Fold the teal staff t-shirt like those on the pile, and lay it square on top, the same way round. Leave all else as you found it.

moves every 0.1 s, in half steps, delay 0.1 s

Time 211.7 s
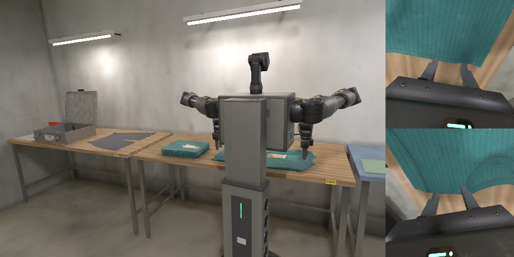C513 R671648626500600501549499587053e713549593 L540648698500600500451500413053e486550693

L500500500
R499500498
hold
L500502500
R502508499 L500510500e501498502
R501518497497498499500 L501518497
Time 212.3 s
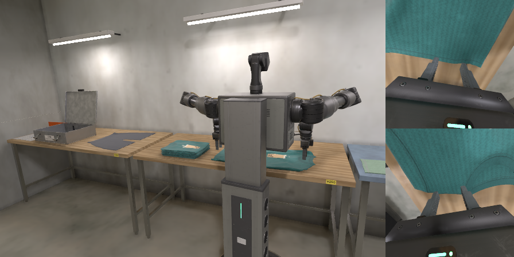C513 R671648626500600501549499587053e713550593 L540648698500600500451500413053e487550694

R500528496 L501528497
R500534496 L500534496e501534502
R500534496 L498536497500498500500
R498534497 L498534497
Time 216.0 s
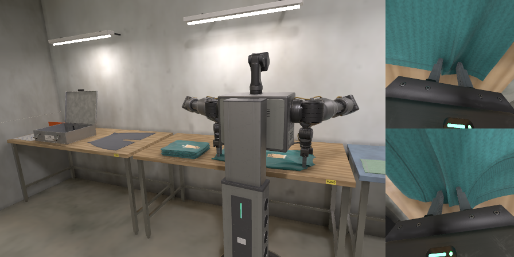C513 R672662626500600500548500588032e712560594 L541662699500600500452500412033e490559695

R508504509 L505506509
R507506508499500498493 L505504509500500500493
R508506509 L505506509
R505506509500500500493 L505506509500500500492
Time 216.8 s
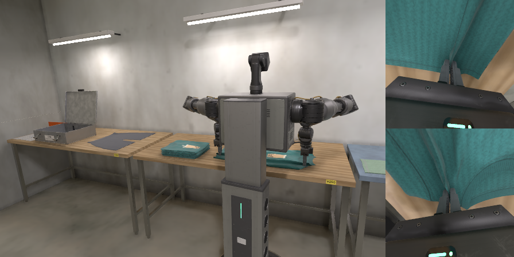C513 R673662629500600500548500588005e711560595 L542662702500600500452500412005e492559696

L503506505
hold
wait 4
R507496508 L503496510
R511486515501502497500 L504486516502502499500
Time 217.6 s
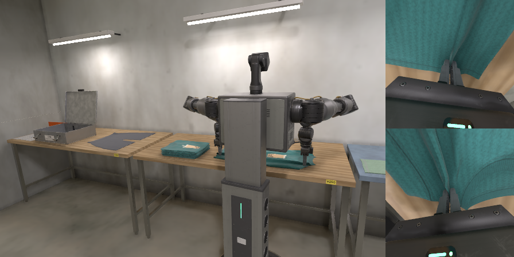C513 R673662630500600500548500588005e711560595 L543662702500600500452500412005e493559696

R515476522 L510478522
R513468523 L510470522502500499500
R514462524503500498500 L514462524503500498500
R518460527 L516460528503500498500
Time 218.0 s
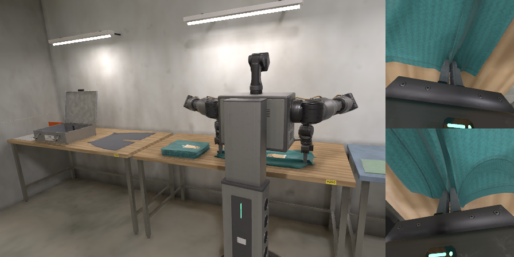C513 R676657634501600500549499587005e711556596 L544657707501600501452501412005e493556696

R520458530503500498500 L519458533503500498500
R520456535503500498500 L518456536503500498500
R521452536503500498500 L521452536503500498500
R522450538503500498500 L521450536503500498500
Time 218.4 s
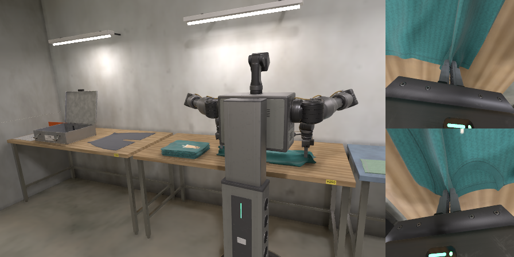C513 R680649640502600503548496587005e711550596 L548649713502600503451504413005e494552697

R523448540503500498500 L523446540503500498500
R524448542505500497500 L522446543504500500500
R525446543505500497500 L525446543503500498500
R525446543 L525446543505500497500
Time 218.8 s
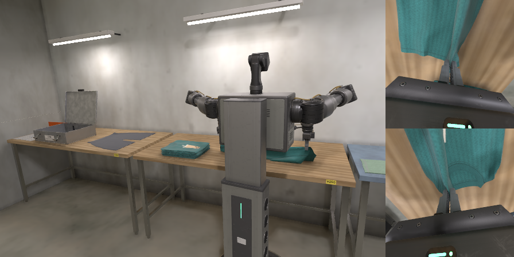C513 R684639648504600506548493587005e709543597 L552639721503600506452507413005e498547697

R526444545503500498500 L526446545505500497500e524464502
R526446545505500497500 L524446546e527466503
R526446545505500497500 L524446546504500500500e530470504
R525448543504500495500 L526448545506500499500e527476503
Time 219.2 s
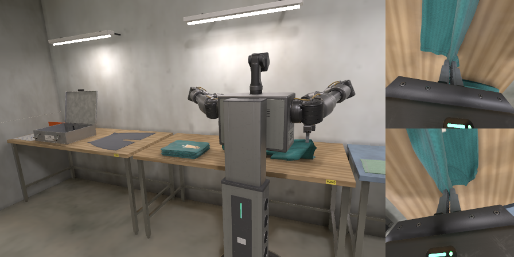C513 R689628657505599509548490587005e706537599 L557628730505600508452510413005e503540698

R525450543 L525450543505500497500e531468501
R524452542503500498500 L522452543503500498500e534462499
R524452542503500498500 L522452543503500498500e536462498
R525454539505500497500 L523454540503500498500e534470499
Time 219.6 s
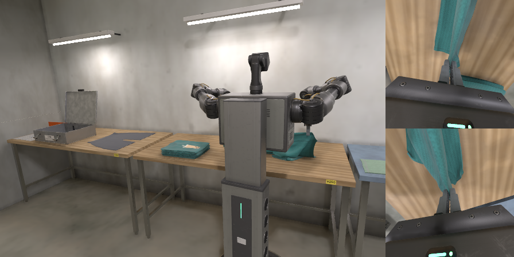C513 R694618666506599511548487587005e702532602 L562618739506599511452513413005e509534698

R522460538 L521458536503500498500
R521462536503500498500 L520460535503500498500
R516466532503500498500 L518466531504500500500
R516468528 L515470530504500500500
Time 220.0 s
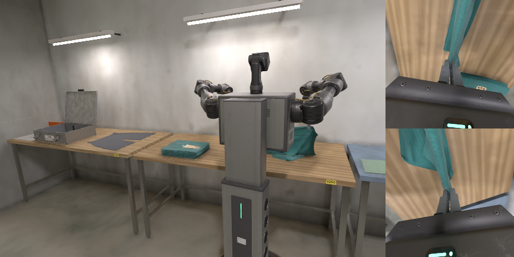C513 R698610673507599513548485587005e697528605 L566610746508599513452515414005e515530698

R516472523503500498500 L515472526503500498500
R514478520 L512476521
R507486512 L507486512
hold
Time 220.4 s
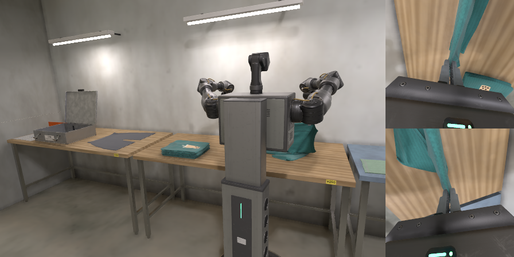C513 R701605678508599515548483586005e694527607 L569605751509599515452517414005e520528698

hold
hold
hold
hold
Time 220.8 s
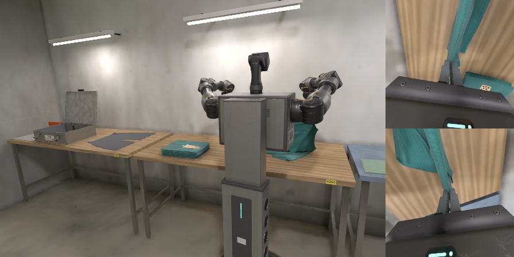C513 R701605678508599515548483586005e694527607 L569605751509599515452517414005e520528698

hold
hold
hold
hold
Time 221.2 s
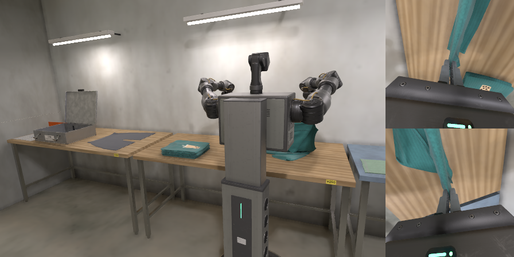C513 R701605678508599515548483586005e694527607 L569605751509598515452517414005e520528698

hold
hold
hold
hold
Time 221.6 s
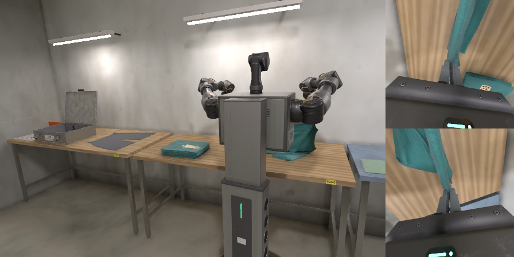C513 R701605678508599515548483586005e694527607 L569605751509598515452517414005e520528698

hold
hold
hold
hold
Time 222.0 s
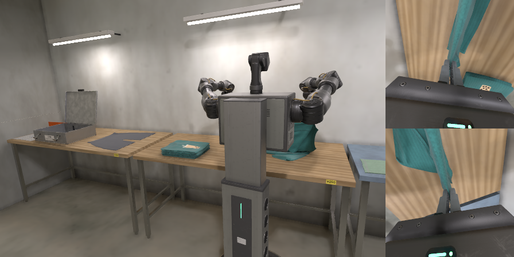C513 R701605678508599515548483586005e694527607 L569605751509598515452517414005e520528698

hold
L499500498
R496506493 L496504493
R495512487 L492510486
R491520480 L489518481
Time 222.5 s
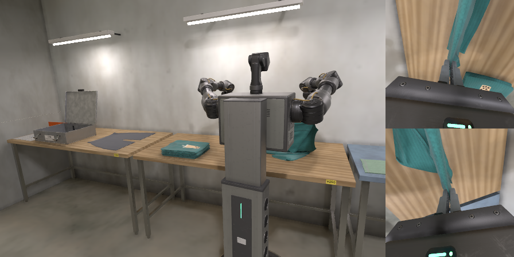C513 R700606678508599515548483586005e695527606 L568606751509598515452517414005e518528698

R489522476 L487522477498498501500
R485524474498500501500 L486524476
R486526471 L484526472498500501500
R483530471497500502500 L483530471498502501500
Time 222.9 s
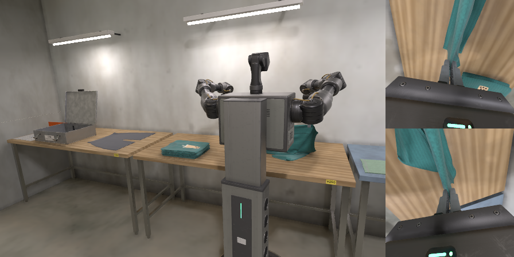C513 R698610673508599514548484586005e699529603 L566610746508599514453516413005e513531698

R482532469 L481532467497500502500
R480534465497500502500 L482534464
R481536463 L479536464497500502500
R480538461497500502500 L479538464
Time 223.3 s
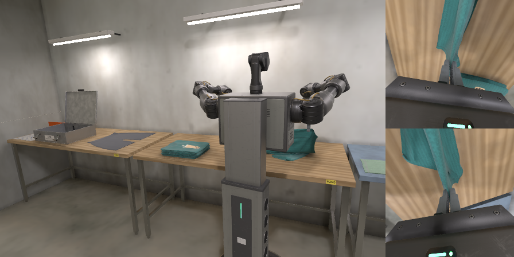C513 R695617667507599512548486587005e703532600 L562617740507599513452514413005e508534698

R478540462 L478540462497500502500
R478542462497500502500 L477542460
R477542460 L476542458497500502500
R478544457497500502500 L477542460
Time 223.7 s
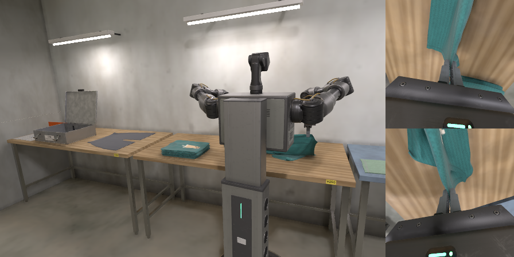C513 R690625659506599511548488587005e707537598 L558625732506599511452512413005e502538698

R478542457e511518491 L479542459497500502500
R478544457497500502500 L479544459
R479544459497500502500 L476544458497500502500
R479544459497500502500 L476544458e479516496
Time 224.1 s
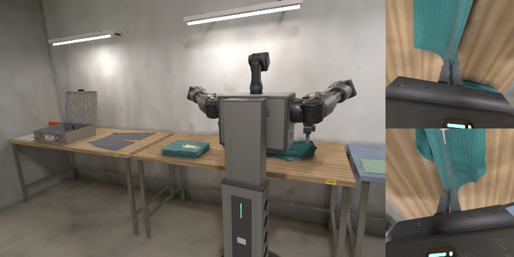C513 R686633651505599509548490587005e710541596 L554633724505599509452510413005e497543697

R478542462497500502500 L477542460497500502500
R478542462 L478542462
R480542461497500502500 L478542462497500502500
R481542463 L479540464
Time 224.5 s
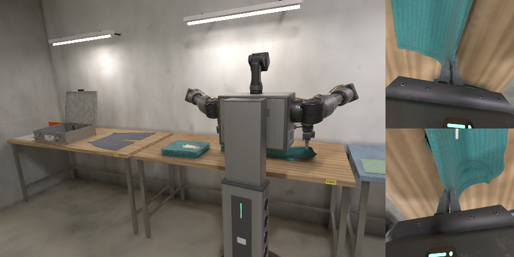C513 R682642643504600507548492587005e711546595 L549642716503600507452508413005e494547696

R482540464498500501500 L480538465497500502500
R480538465497500502500 L483538466
R482534469 L484536468
R483534471 L482534469497500499500
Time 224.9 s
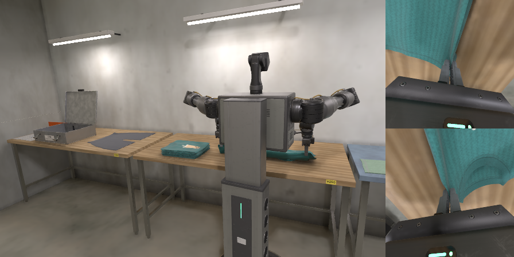C513 R678650637503600505548494587005e712552594 L546650710502600506452506413005e492551696

R486532471498500501500 L482530473496500500500
R485528474 L485528474
R487524477498500501500 L487526477
R490522478 L489522481
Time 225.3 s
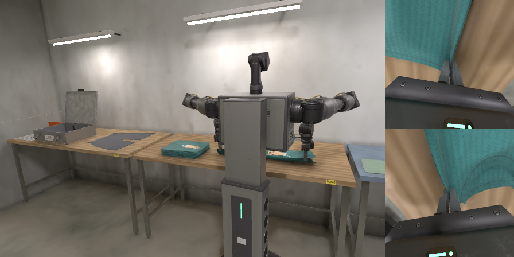C513 R675656631503600504548495587005e713556594 L543656704502600504452504413005e490554695

R492520482498500501500 L491518484498500501500
L494510490
R498504497
hold
